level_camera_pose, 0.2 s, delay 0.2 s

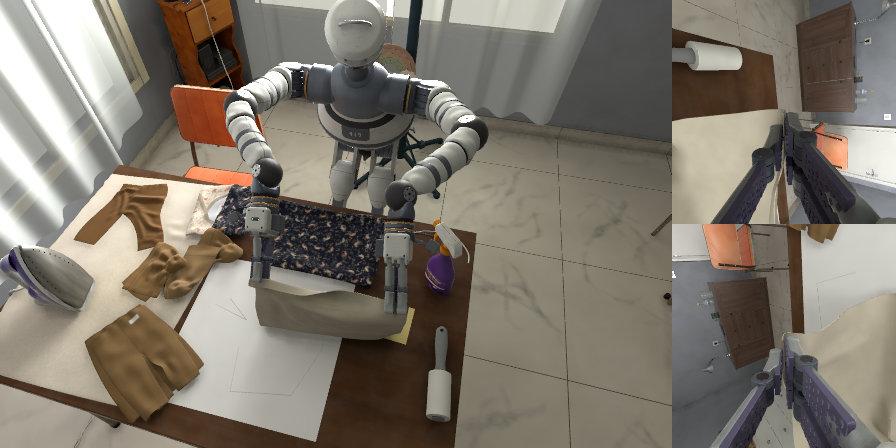R -199 824 513, -9 54 -84, 23 83 51, 2. L 97 819 430, -8 54 -84, -23 -83 -51, 2. Camera 1064, -3 78 62, 100 3 0
R450706378491554416523583551002 L524705358492554416477417449002

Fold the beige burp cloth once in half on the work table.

R451696387491556418523582553000 L526695365492556418476419447000
